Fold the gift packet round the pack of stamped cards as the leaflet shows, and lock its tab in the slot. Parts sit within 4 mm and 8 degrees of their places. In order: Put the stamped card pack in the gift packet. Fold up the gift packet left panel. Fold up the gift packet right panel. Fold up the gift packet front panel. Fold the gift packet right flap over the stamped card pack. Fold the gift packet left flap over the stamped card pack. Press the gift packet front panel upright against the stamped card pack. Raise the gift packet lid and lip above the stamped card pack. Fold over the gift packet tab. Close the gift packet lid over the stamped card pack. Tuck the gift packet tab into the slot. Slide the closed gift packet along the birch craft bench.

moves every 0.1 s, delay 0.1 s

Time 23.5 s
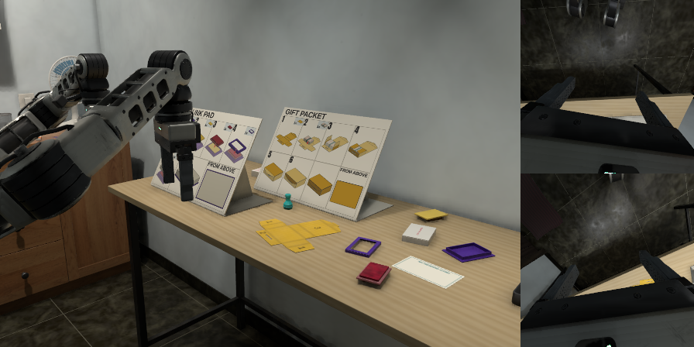C515 R460562447500600500456500590110e429540391 L399564525500600500456500590110e349542566

hold
R500499500 L500499500
R500495500e500495500 L500495500e500495500
R500490500e500490500 L500490500e500490500
R500485500e500485499 L500486500e500485500
R500482500e500481500 L500482500e500482500
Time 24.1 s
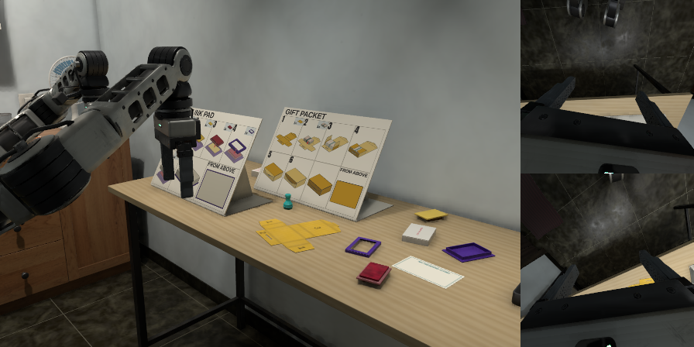C515 R460560447500600500456500590110e429538391 L399562525500600500456500590110e349540566

R500478500e500479501 L500477500e500479500
R500474500e499477502 L500473500e501477498
R500476500e500478502 L500476500e500478499
R500479500e500479500 L500479500e500479500
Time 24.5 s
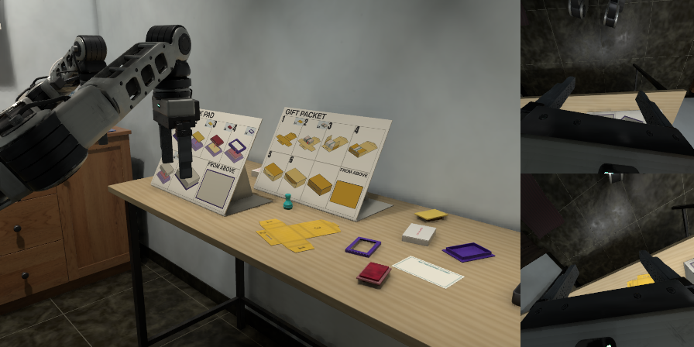C515 R460549447500600500456500590110e429527391 L399551525500600500456500590110e349529565

R500479500e500479500 L500479500e500479500
R500479500e500479500 L500480500e500479500
R500479500e500479500 L500479500e500479500
R500480500e500480499 L500480500e500479500
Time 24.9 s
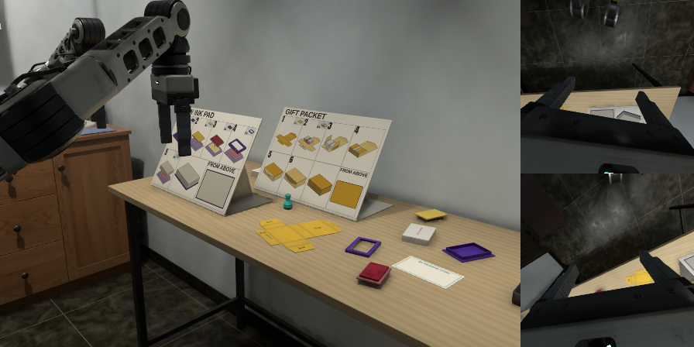C515 R460540447500600500456500590110e429518391 L399542525500600500456500590110e349520565

R500479500e500479500 L500479500e500479500
R500480500e500479500 L500480500e500479500
R500479500e500479500 L500479500e500479500
R500480500e500479500 L500479500e500479500
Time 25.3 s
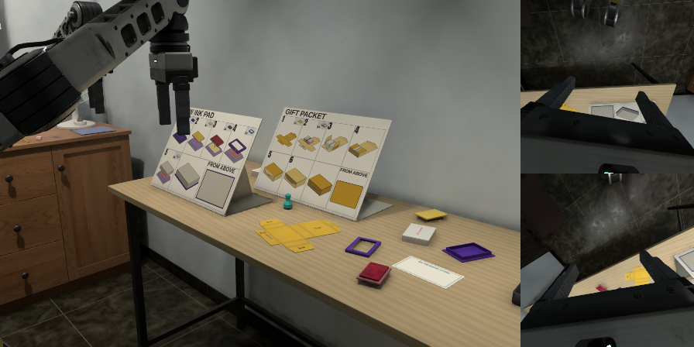C515 R460533447500600500456500590110e429511391 L399534525500600500456500590110e349513565

R500479500e500479500 L500478500e500479500
R500479500e500479500 L500480500e500479500
R500479500e500479500 L500480500e500479500
R500479500e500479500 L500479500e500479500
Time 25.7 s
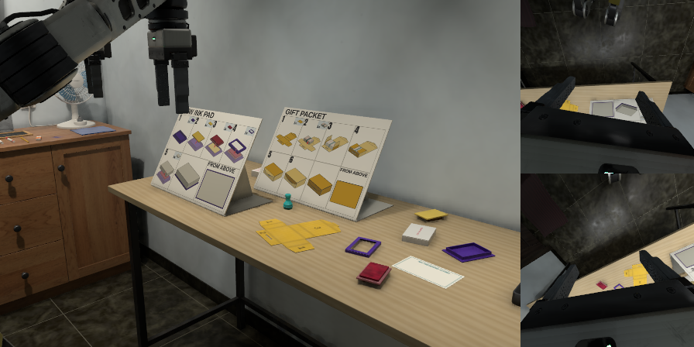C515 R460522447500600500456500590110e429500391 L399524525500600500456500590110e349502565

R500479500e500479500 L500478500e500479500
R500479500e500480500 L500479500e500479500
R500481500e500480500 L500481500e500480500
R500481500e500480500 L500481500e500481500
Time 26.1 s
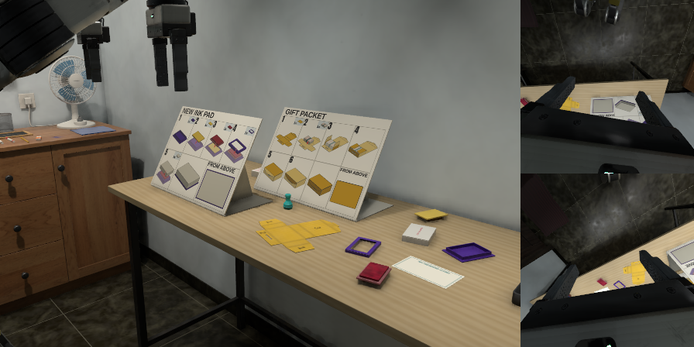C515 R460513447500600500456500590110e429491391 L399515525500600500456500590110e349493565

R500481500e500481500 L500481500e500481500
R500480500e500481500 L500481500e500481500
R500481500e500481500 L500481500e500481500
R500482500e501481499 L500482500e500481501
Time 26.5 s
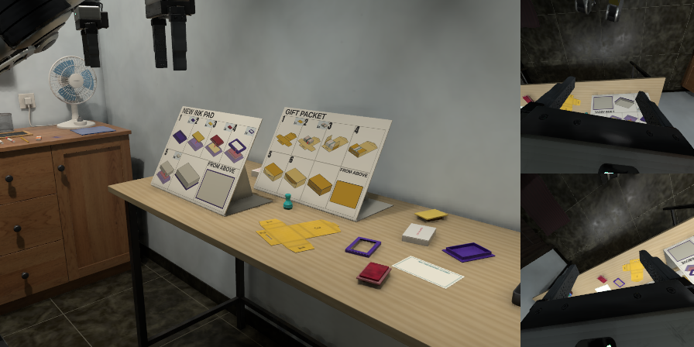C515 R460506447500600500456500590110e429485391 L399508525500600500456500590110e349487565

R500486500e501482497 L500485500e499482502
R500490500e501487498 L500490500e499487502
L500496500
hold
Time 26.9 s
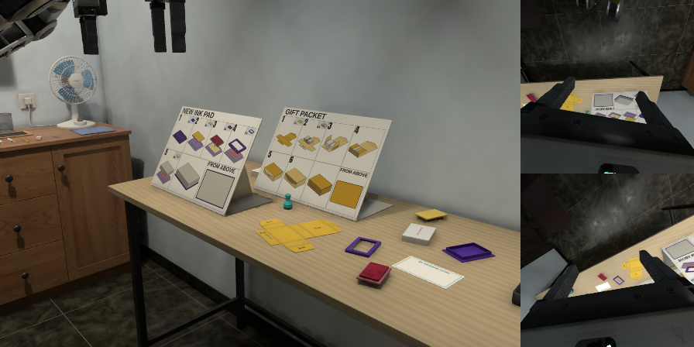C515 R460500447500600500456500590110e429478390 L399502525500600500456500590110e349480566

hold
hold
hold
hold
B501500504
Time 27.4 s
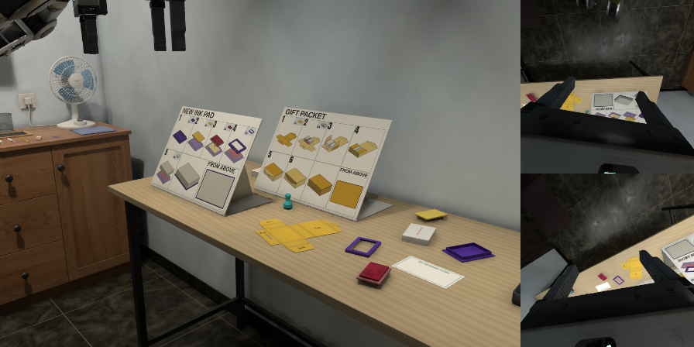C515 R460500447500600500456500590110e429478391 L399502525500600500456500590110e349480566

B502500515
B503500529
R500500502 B504500542
L499500501 B506500553
